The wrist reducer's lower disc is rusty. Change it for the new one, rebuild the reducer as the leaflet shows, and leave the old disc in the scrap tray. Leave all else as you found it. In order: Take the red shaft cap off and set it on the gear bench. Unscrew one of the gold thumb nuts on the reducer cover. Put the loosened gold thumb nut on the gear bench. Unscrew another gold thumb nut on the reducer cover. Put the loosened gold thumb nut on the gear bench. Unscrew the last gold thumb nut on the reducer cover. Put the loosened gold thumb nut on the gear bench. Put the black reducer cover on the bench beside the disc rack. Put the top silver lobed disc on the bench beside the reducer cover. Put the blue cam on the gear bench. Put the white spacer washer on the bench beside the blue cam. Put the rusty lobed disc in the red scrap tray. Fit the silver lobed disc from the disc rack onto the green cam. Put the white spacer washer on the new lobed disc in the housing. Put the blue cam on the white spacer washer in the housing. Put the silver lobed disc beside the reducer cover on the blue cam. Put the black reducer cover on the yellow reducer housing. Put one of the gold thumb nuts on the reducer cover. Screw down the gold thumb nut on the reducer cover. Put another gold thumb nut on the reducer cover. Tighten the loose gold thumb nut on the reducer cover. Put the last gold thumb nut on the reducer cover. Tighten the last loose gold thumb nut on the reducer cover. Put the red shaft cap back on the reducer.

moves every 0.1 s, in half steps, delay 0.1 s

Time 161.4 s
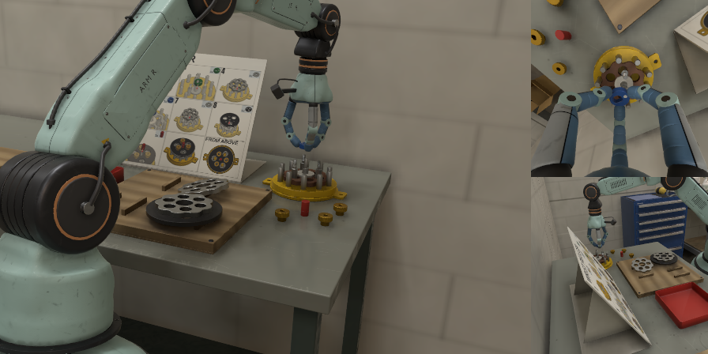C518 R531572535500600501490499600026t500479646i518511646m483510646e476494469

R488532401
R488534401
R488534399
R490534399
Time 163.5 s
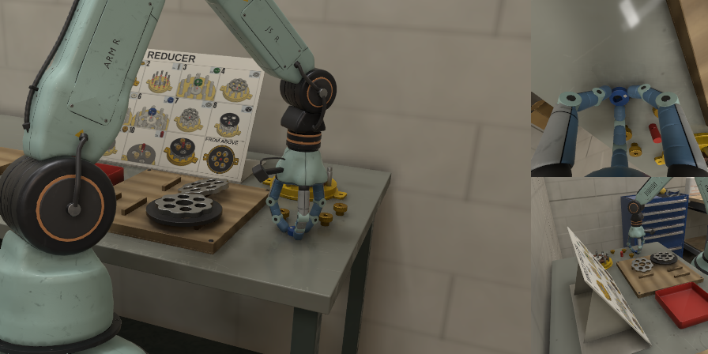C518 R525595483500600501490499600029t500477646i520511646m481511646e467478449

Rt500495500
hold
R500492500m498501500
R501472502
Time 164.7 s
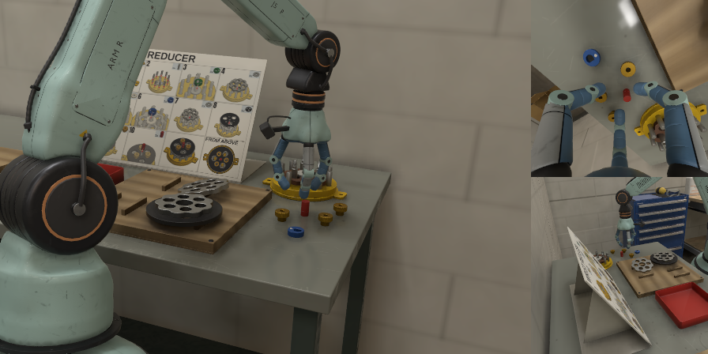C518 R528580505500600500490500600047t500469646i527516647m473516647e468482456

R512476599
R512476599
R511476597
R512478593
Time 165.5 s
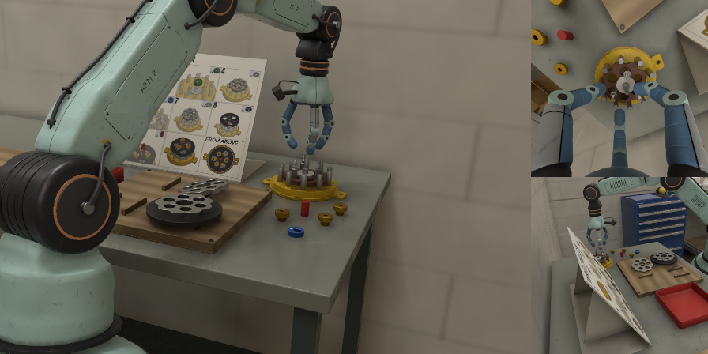C518 R533572544500600500491500600047t500469646i527516647m473516647e480501475

R501520510
hold
R500504500
hold
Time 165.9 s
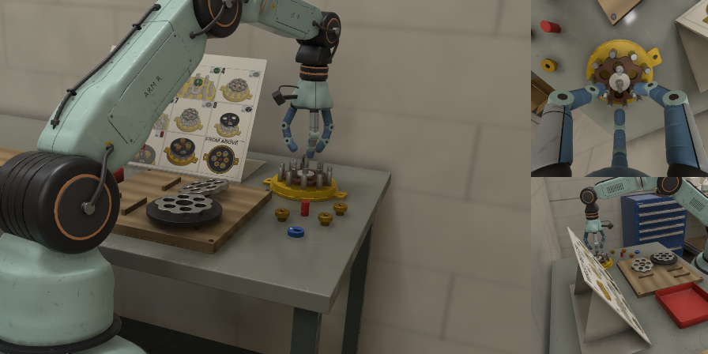C518 R533574545500600501491499600047t500469646i527516647m473516647e480502476

hold
R500518500
R500538500
R500548500
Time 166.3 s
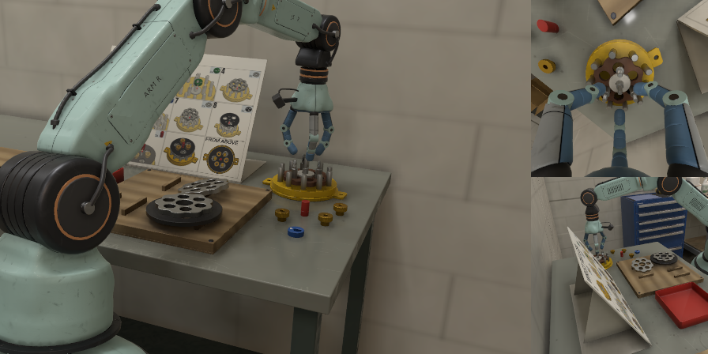C518 R533578545500600501491499600047t500469646i527516647m473516647e480503477

R500548500
R500538500
R502530499t500505500i496497500m504497500
R502516499
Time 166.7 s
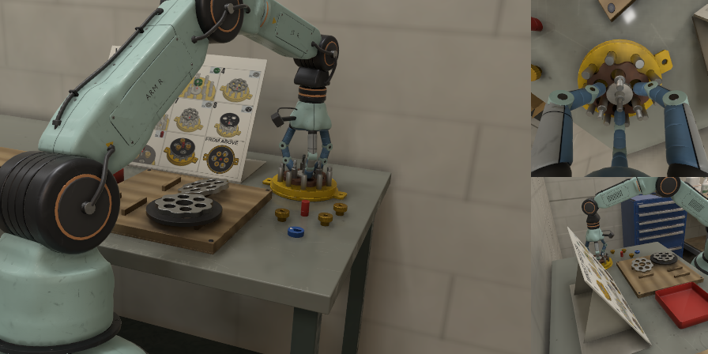C518 R533587545500600501491499600045t500470646i527515647m474515647e481505478

R500506500t500505500i496498500m504497500
Rt500501500i499500500m502499500
R500502500t500503499i495497498m504498498
Rt500506498i491495497m508496497
Rm507496497
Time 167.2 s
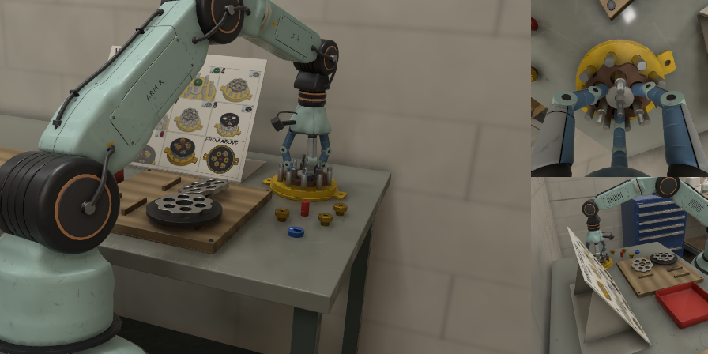C518 R533588545500600501491499600038t500473646i524514647m477513646e481505478

R500498500t500506498i492495497
R500480500
R500462500
R500452500
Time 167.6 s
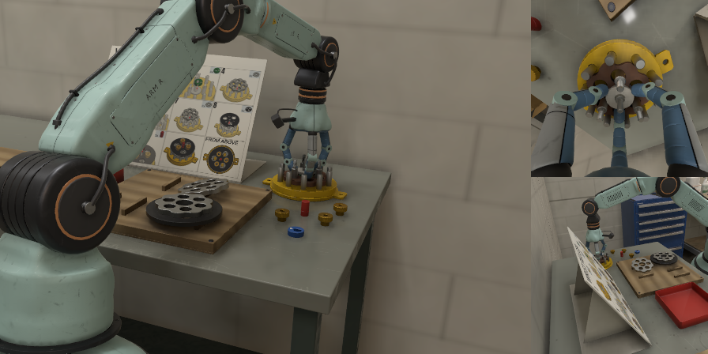C518 R533582545500600501491499600038t500473646i524514647m477513646e481504477

R500450500
R500448500
R501450496
R499462482
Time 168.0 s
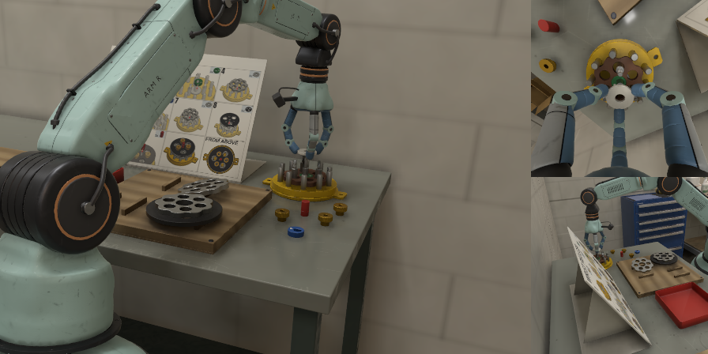C518 R533573544500600501491499600038t500473646i524514647m477513646e480502476

R495478462
R493502435
R490520413
R488530401
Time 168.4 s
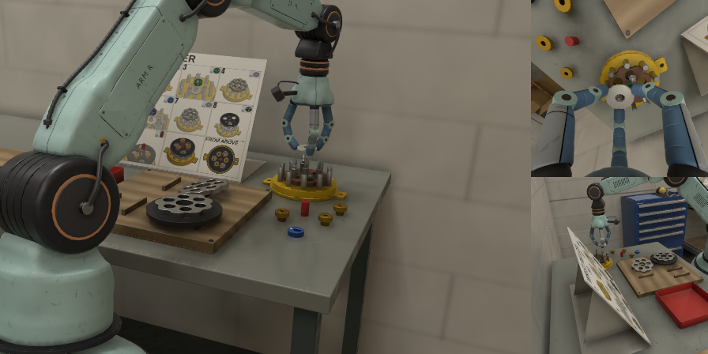C518 R531573529500600501491499600038t500473646i524514647m477513646e475492467

R487532397t500507497i491493496m508496497
R487532395t500508497i490492496m509496497
R487532395m510496496
R489532395
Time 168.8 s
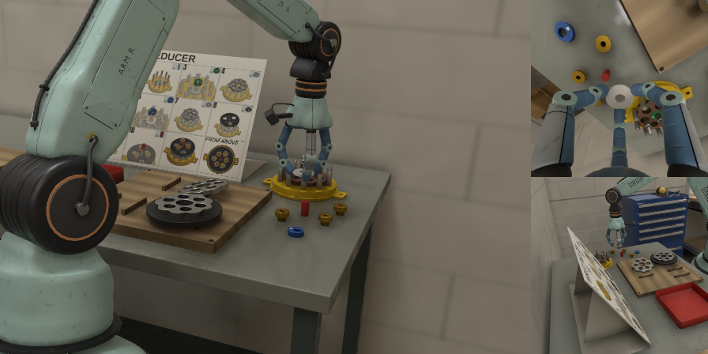C518 R528581506500600501491499600038t500474646i524513646m478513646e468482456

R490532399t500508497
R488532405i489493495m508495497
R489530418
R493532442
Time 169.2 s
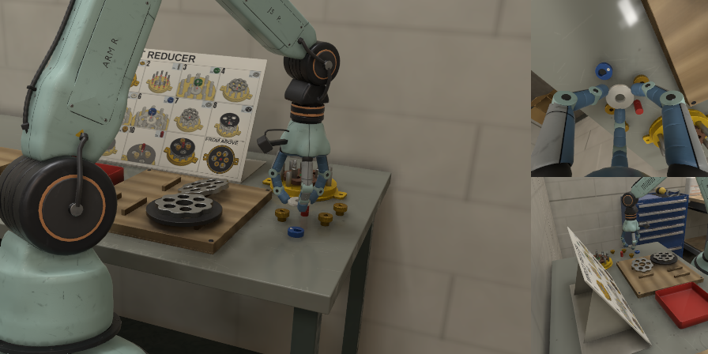C518 R526587488500600501491499600037t500474646i524513646m478513646e464477448

R495538464t500507498i491494497m507496498
R500536485t500506498i492495497m506497498
R501530496t500504499i494496498m504498499
R500516500t500502499i498499499m502499499
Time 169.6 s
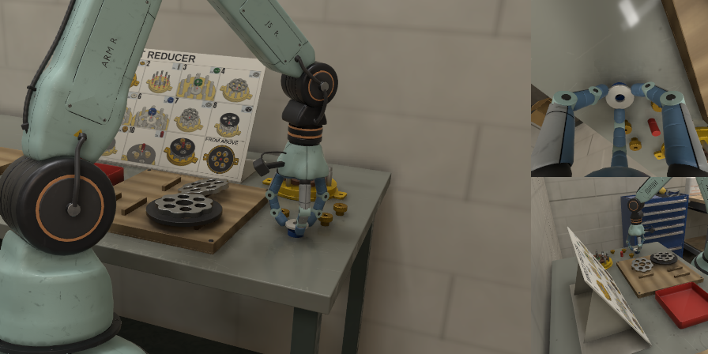C518 R525594483500600501491499600038t500473646i524513646m478513646e466478449

R500504500t500499500i501500500m499500500
Rt500497500i503501500m497501500
Rt500496500i503501500m497502500
Ri502501500
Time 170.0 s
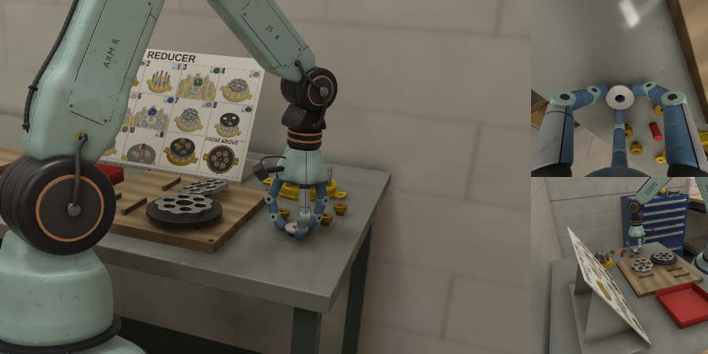C518 R525595483500600501491499600045t500470646i527515646m475514646e466478449

Ri501501500m498502500
Rt500499500m498501500
Ri500501500
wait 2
R500478500
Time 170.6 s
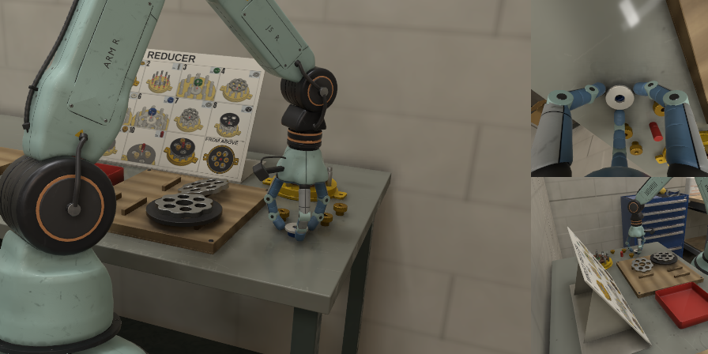C518 R525595483500600501491499600048t500468646i527516646m473516646e466478449

R499456504i499500500
R501450518t500503499i495497499m505497499
R505454536t500499500i499500500m500500501
R509464564t500503500i496498499m504498499
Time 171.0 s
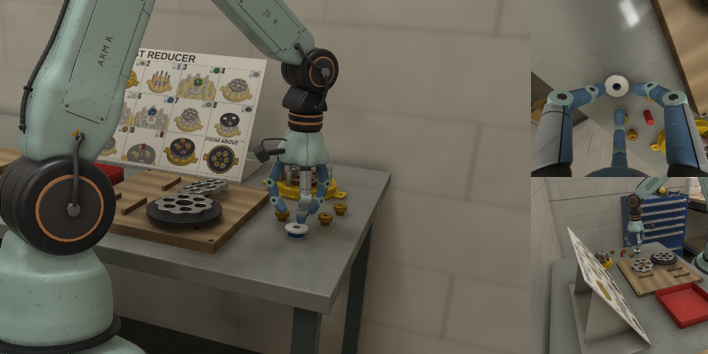C518 R526585487500600501491499600043t500470646i525514646m475514646e463477447

R511474584500498500500t500500501i501501501m499501501
R511478597
R512478599500500500500
R512476599i501500500
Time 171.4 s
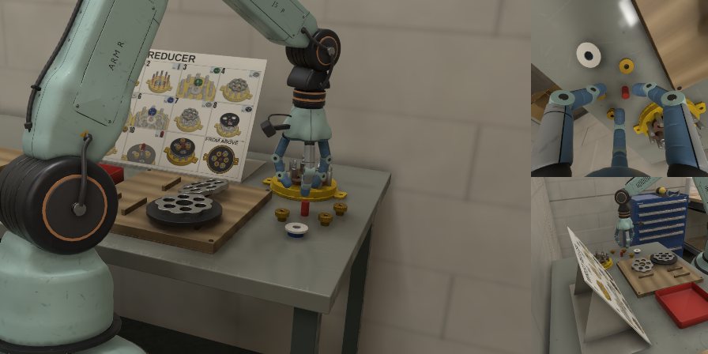C518 R528579507500600500490500600044t500470647i526515647m474515647e468482455

R512476599
R511478597
R512480595
R512480593
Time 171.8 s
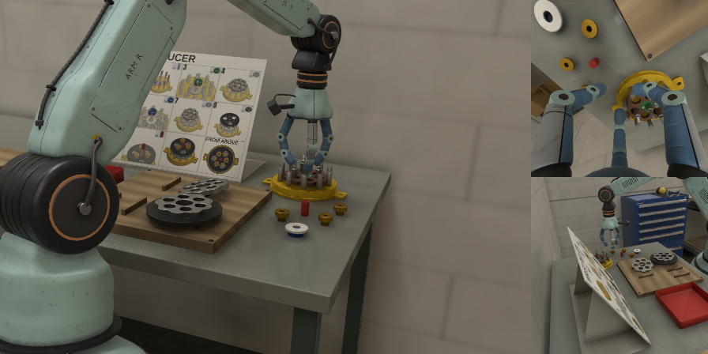C518 R531574528500600500491500600045t500470647i526515647m474515647e474490466

R510482587
R509490569
R506500548
R504512526
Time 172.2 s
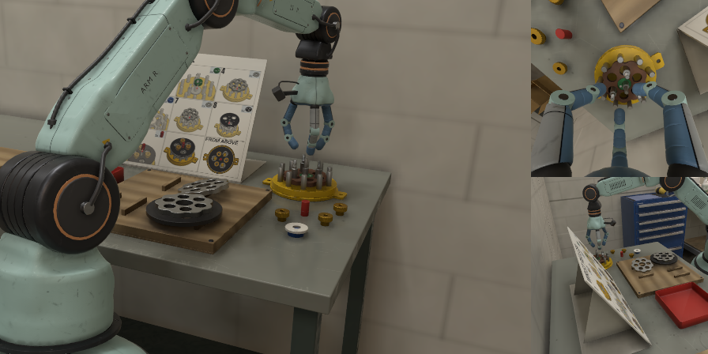C518 R533572543500600500491500600045t500470647i526515647m474515647e480501475

R502520512
R501514504
hold
hold
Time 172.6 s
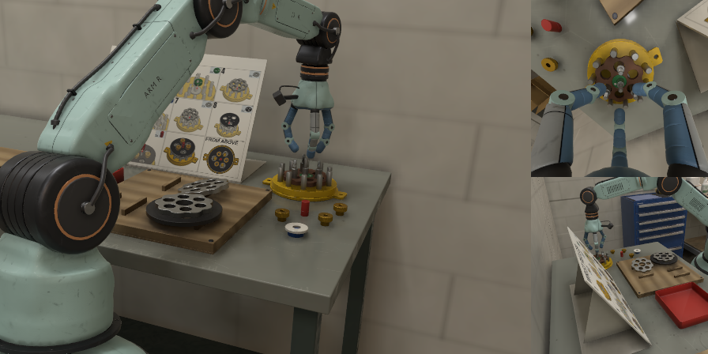C518 R533574545500600500491500600045t500470647i526515647m474515647e480503476

R500522500
R500544500
R500554500
R500550500
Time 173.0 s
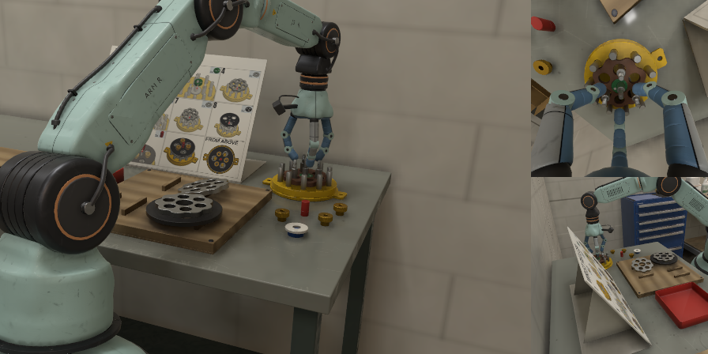C518 R533583545500600500491500600045t500470647i526515647m474515647e481504477

R500544500
R500534500t500505500i495497500m505497500
R500520500
Rt500505500m505497500
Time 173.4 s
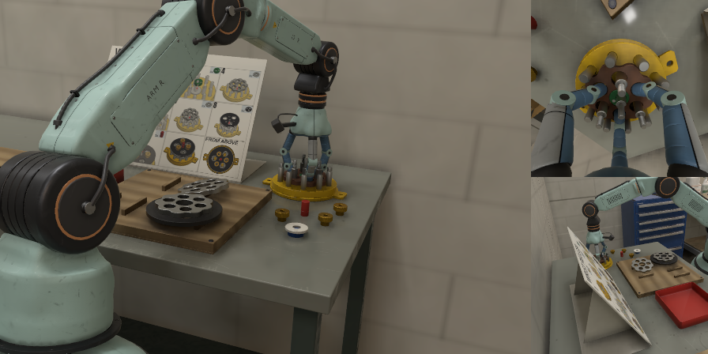C518 R533589545500600500491500600039t500472647i523513647m477514647e481505478

R500502500t500505499i495497498m506497498
Rt500513494i483491492m517490491
Rt500522490i473485485m527484484
Rt500524488i471483482m529483482
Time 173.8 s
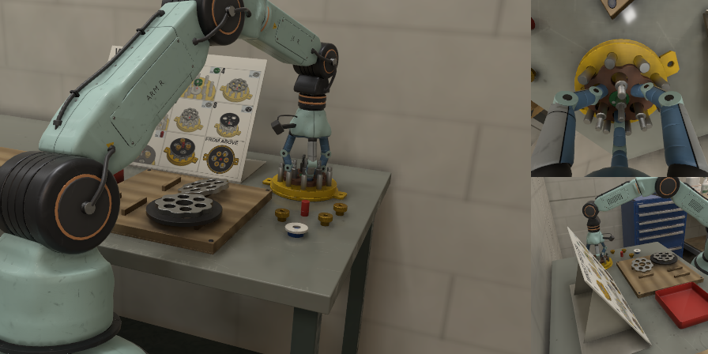C518 R533590545500600500491500600035t500474646i522513646m478513646e481505478

Rt500523489
R502494499i472484483
R502482499
R500468500
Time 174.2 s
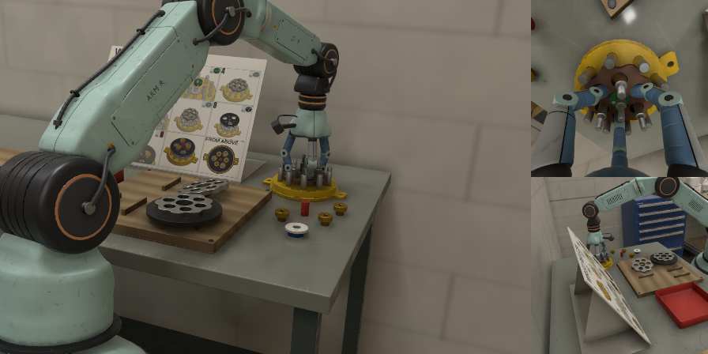C518 R533588545500600500491500600035t500475646i522512646m478513646e481505478

R500462500
R500462500
R500462500
R500462500
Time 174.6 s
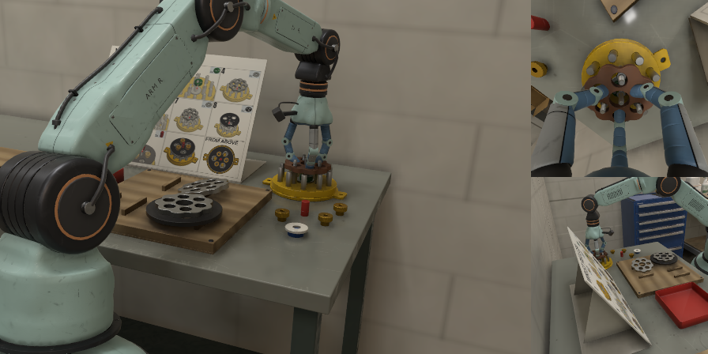C518 R533580545500600500491500600035t500475646i522512646m478513646e481503477

R500466500
R500464500
R498464499
R494466500
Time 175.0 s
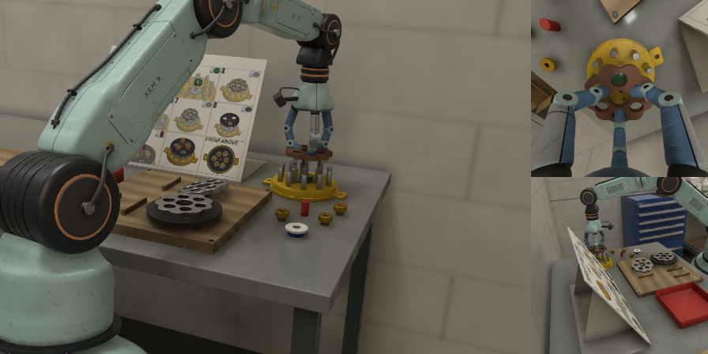C518 R533573545500600500491500600035t500475646i522512646m478513646e480502476

R487470498
R469478495
R443488490
R423498488
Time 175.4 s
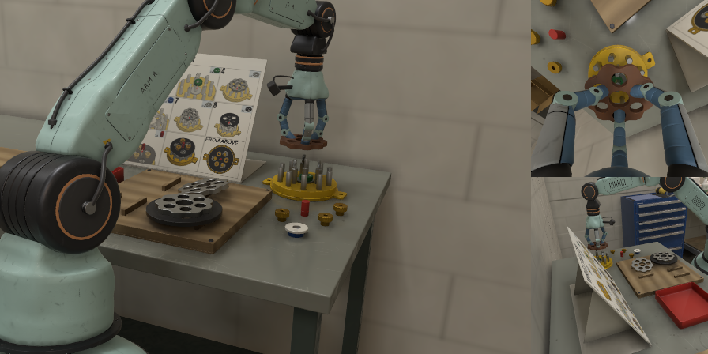C518 R524569543500600501491500600035t500475646i521512646m478513646e475497474

R410504486
R405508485
R404510486
R404508486
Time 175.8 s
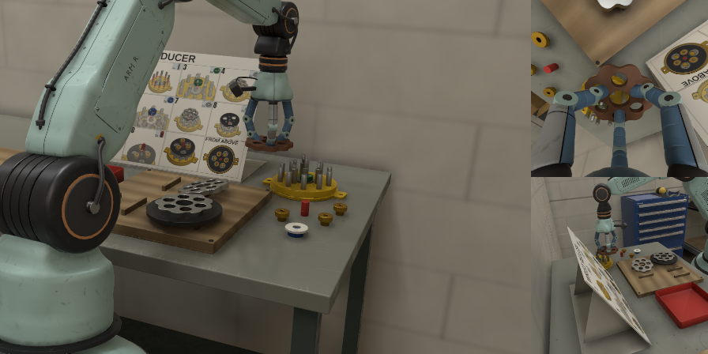C518 R506571541501600501491499600035t500475646i521513646m478513646e464488468

R405508485
R407508485
R405508485
R405508485
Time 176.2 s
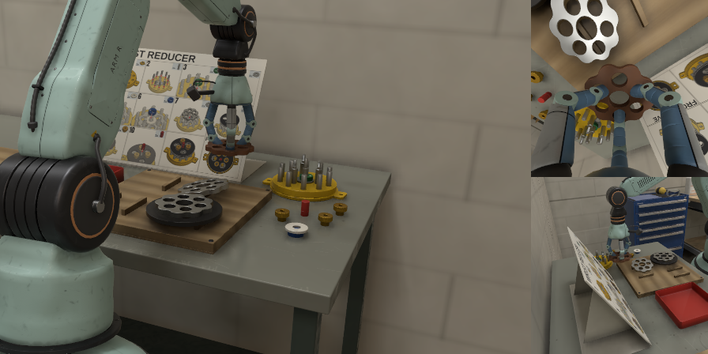C518 R485574538501600501491500600035t500475646i521513646m478513646e454482462

R405508485
R405508485
R405508485
R405508485
